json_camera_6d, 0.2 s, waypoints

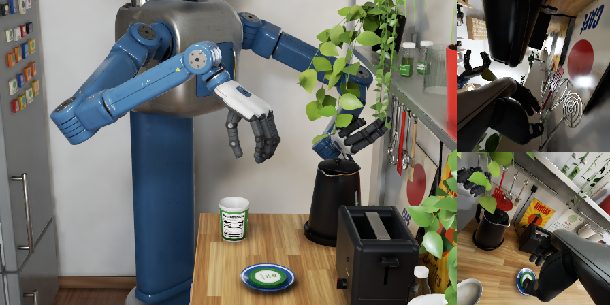R 58 -1 1758, 0 95 31, 94 11 -33, 46, tips 21 33 177, 30 100 178, 6 100 177, -17 101 173, -40 104 155. L 468 -88 2044, 70 -51 -50, 41 -28 87, 28, tips 22 -42 177, 34 -91 178, 9 -91 178, -14 -57 94, -30 -55 85. Camera 850, 1 -95 -31
{"right": {"position": [0.058, -0.001, 1.758], "rotation": [0.349, -0.295, 0.890, 0.937, 0.109, -0.331], "gripper": 0.046, "thumb": [0.021, 0.033, 0.177], "index": [0.030, 0.100, 0.178], "middle": [0.006, 0.100, 0.177], "ring": [-0.017, 0.101, 0.173], "little": [-0.040, 0.104, 0.155]}, "left": {"position": [0.468, -0.088, 2.044], "rotation": [0.583, 0.812, -0.013, 0.411, -0.282, 0.867], "gripper": 0.028, "thumb": [0.022, -0.042, 0.177], "index": [0.034, -0.091, 0.178], "middle": [0.009, -0.091, 0.178], "ring": [-0.014, -0.057, 0.094], "little": [-0.030, -0.055, 0.085]}}

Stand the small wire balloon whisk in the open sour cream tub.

{"right": {"position": [0.058, -0.001, 1.758], "rotation": [0.349, -0.295, 0.890, 0.937, 0.108, -0.331], "gripper": 0.046, "thumb": [0.021, 0.033, 0.177], "index": [0.030, 0.100, 0.177], "middle": [0.006, 0.101, 0.177], "ring": [-0.018, 0.101, 0.173], "little": [-0.039, 0.104, 0.155]}, "left": {"position": [0.482, -0.083, 2.035], "rotation": [0.584, 0.812, -0.013, 0.410, -0.282, 0.867], "gripper": 0.028, "thumb": [0.022, -0.041, 0.177], "index": [0.034, -0.091, 0.178], "middle": [0.009, -0.091, 0.178], "ring": [-0.015, -0.057, 0.093], "little": [-0.030, -0.056, 0.084]}}
